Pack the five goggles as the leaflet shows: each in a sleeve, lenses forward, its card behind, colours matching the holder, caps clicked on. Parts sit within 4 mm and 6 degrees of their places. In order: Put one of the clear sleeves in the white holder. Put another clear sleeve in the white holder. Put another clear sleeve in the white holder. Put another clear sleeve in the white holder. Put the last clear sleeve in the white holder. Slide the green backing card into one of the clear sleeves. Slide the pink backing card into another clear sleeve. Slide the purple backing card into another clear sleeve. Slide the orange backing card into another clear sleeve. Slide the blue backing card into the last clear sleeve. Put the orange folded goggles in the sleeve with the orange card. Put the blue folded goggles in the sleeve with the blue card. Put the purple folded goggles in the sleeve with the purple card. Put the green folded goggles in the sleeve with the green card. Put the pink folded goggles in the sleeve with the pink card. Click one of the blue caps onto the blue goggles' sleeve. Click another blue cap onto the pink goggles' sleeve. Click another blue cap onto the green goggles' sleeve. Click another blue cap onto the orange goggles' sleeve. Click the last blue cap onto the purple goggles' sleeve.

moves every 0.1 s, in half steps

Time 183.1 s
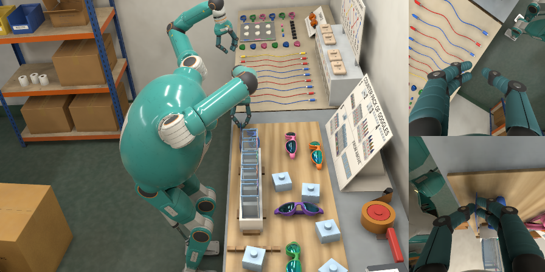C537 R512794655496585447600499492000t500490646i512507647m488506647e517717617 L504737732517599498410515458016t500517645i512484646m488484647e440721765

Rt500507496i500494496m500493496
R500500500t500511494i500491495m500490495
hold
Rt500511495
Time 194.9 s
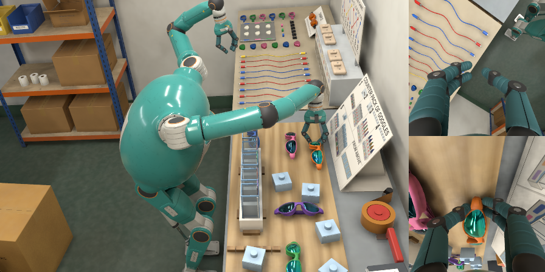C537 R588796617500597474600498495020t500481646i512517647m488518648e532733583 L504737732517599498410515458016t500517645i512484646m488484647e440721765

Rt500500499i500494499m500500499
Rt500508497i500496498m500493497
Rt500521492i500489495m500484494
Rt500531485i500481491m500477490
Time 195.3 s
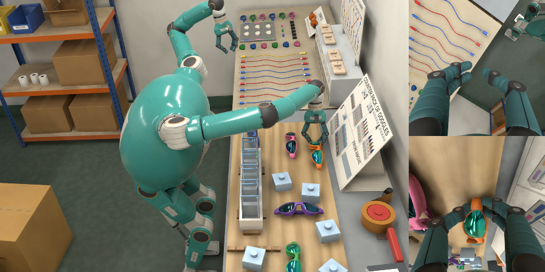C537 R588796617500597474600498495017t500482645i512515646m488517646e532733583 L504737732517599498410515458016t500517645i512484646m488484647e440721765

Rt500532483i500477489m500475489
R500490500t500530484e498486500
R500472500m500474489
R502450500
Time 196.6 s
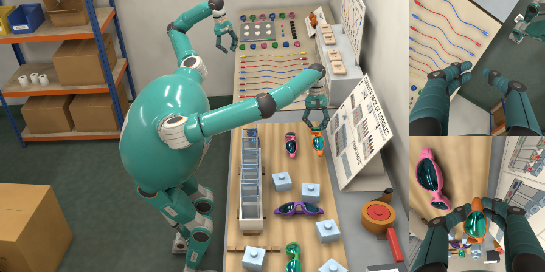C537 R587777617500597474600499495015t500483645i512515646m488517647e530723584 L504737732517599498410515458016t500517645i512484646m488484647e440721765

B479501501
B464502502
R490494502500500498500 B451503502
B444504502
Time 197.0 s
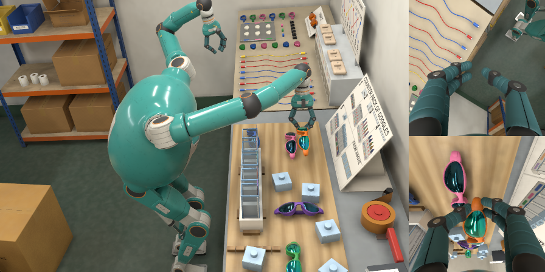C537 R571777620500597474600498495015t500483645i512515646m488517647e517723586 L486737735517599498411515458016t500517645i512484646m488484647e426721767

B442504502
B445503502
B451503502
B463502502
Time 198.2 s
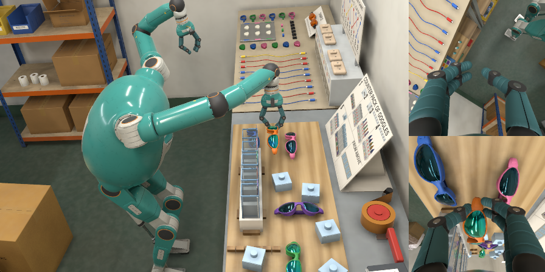C537 R544777625501597474600498496015t500483645i512515646m488517647e488723591 L459737740517599498411515457016t500517645i512484646m488484647e395721772

hold
hold
R501496496
R505486478500502498500
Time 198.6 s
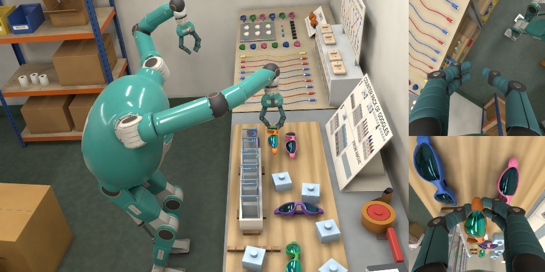C537 R545777624501597474600498496015t500483645i512515646m488517647e488723591 L459737740517599498411515457016t500517645i512484646m488484647e395721772

R512470456501506494500
R519452430500516482500
R523440413501526469500
R520434403505536458500
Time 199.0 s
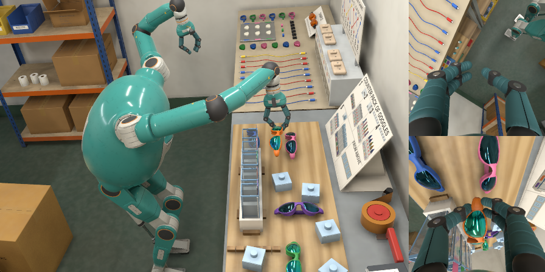C537 R549766608514596474596481481015t500483645i512515646m488516647e487716576 L459737740517599498411515457016t500517645i512484646m488484647e395721772

R515434404509542451500e468450380
R512432403512544448500e454452381
R508432404516542447500
R502436403521542448500
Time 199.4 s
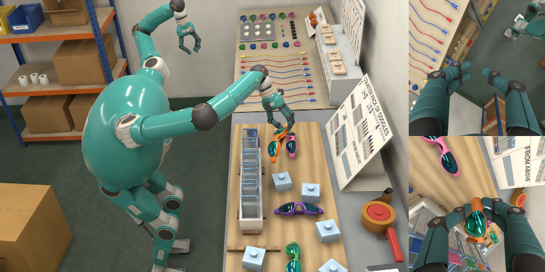C537 R552751587542587475571451450015t500483645i512515646m488516647e478707551 L459737740517599498411515457016t500517645i512484646m488484647e395721772

R498426404525540447500
R490430404529536448500
R481430408533534447500
R471428410537532448500e406500405
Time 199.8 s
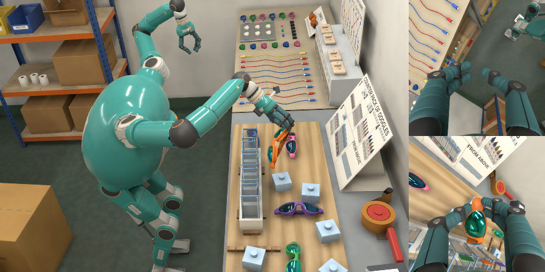C537 R549735567568570478532445423015t500483645i512515646m488516647e462705528 L459737740517599498411515457016t500517645i512484646m488484647e395721772

R461430415540530450500
R447432422542526451500
R436436429544522451500
R425438433546518452500
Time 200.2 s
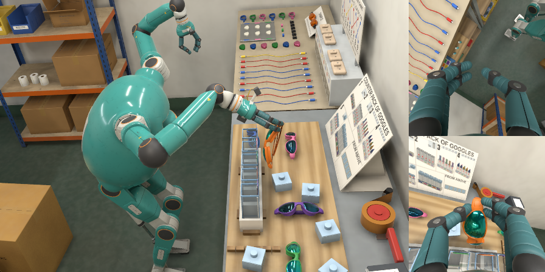C537 R537720550587546483499467406015t500483645i512515646m488516647e439708510 L459737740517599498411515457016t500517645i512484646m488484647e395721772

R416440438545514457500
R408446439535510467500
R408458441524506478500
R422484448512502489500
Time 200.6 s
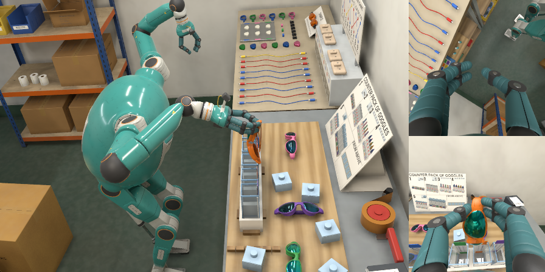C537 R517709538595529486488492401015t500483645i512515646m488516647e409713502 L459737740517599498411515457016t500517645i512484646m488484647e395721772

R439508459505500497500e411530496
R463526476
R485532489
R497524497
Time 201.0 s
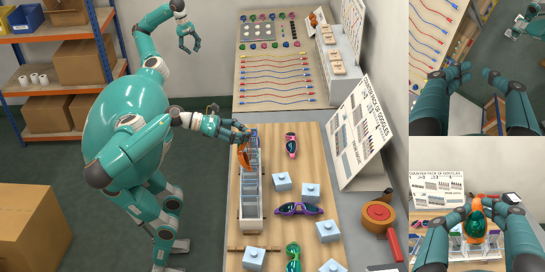C537 R510715533595529486488493401015t500483645i512515646m488516647e395718502 L459737740517599498411515457016t500517645i512484646m488484647e395721772

hold
hold
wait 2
R501510498501496498500
R503524495503492497500
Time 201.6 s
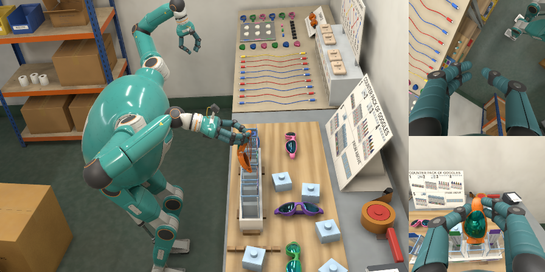C537 R510716533595528488489493401015t500483645i512515646m488516647e394718502 L459737740517599498411515457016t500517645i512484646m488484647e395721772

R503538495
R504550499
R504560501502500500500
R506566501
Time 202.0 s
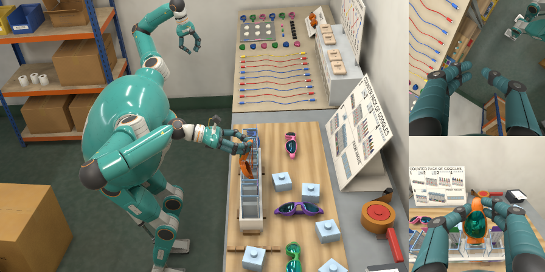C537 R511726533596528490491495401015t500483645i512515646m488516647e391719503 L459737740517599498411515457016t500517645i512484646m488484647e395721772

R506576499501500498500
R504578499503500495500e500512498
R502570500e501514496
R500560498503500497500e503522495
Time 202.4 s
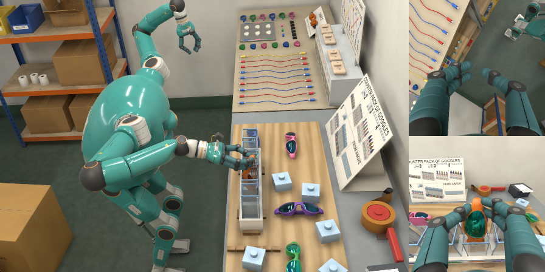C537 R512742533596526491491497400015t500483645i512515646m488516647e391721503 L459737740517599498411515457016t500517645i512484646m488484647e395721772

R498552499501500498500e503542493
R496540499501500496500e497550495
R496528501501500496500e495548497
R498522500501500498500e498532499
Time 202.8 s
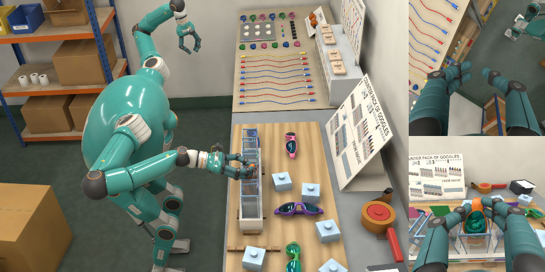C537 R512751533597523491491499400015t500483645i512515646m488516647e390730501 L459737740517599498411515457016t500517645i512484646m488484647e395721772

R500518502e500518498
R500512500e498506499
hold
hold
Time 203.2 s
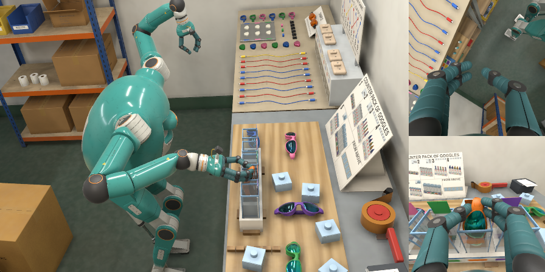C537 R512754533597523491491499400015t500483645i512515646m488516647e390733501 L459737740517599498411515457016t500517645i512484646m488484647e396721772

hold
Rt500517493i500486495m500485495
Rt500502500i500499500m500498500
Rt500499500i500501500m500501500
Rt500498500i500502500m500502500
Rt500498499i500502499m500502499
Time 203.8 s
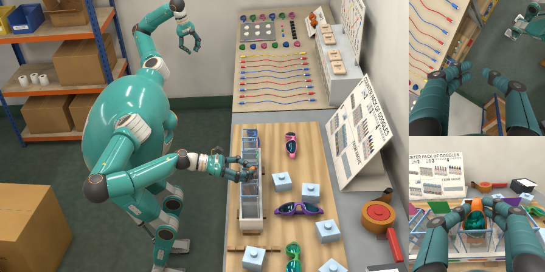C537 R512754533597523491491499400020t500481646i512517647m488518647e390733501 L459737740517599498411515457016t500517645i512484646m488484647e396721772

hold
Ri500502500m500502500
hold
Rm500501500
R500498500t500499501
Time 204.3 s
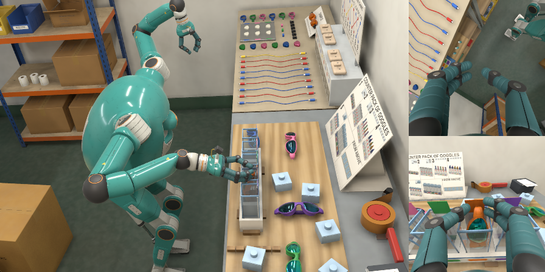C537 R512754533597523491491499400023t500480645i512519646m488520647e390733501 L459737740517599498411515457016t500517645i512484646m488484647e396721772

R500494500t500496501i500504501m500503500
R496488501
R496486501i500503500m500502500
hold
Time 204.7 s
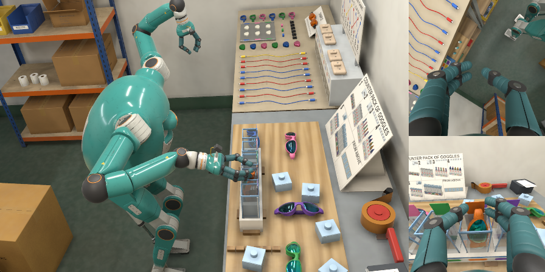C537 R511751533597523491491499400030t500476646i512522647m488523647e390732501 L459737740517599498411515457016t500517645i512484646m488484647e396721772

R500498500
hold
hold
R499476494500502500500i500501500m500501500
R502448489496504501500t500496500i500504500m500504500
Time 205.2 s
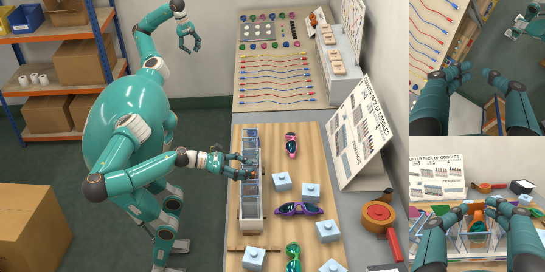C537 R511749532597523491491499400030t500476646i512523646m488523647e389732502 L459737740517599498411515457016t500517645i512484646m488484647e396721772

R516424482485504508500t500494500i500506500m500506500
R537410481474502519500t500497500i500503500m500503500
R568420494464498529500t500493500i500507500m500507500
R593440513455496535500
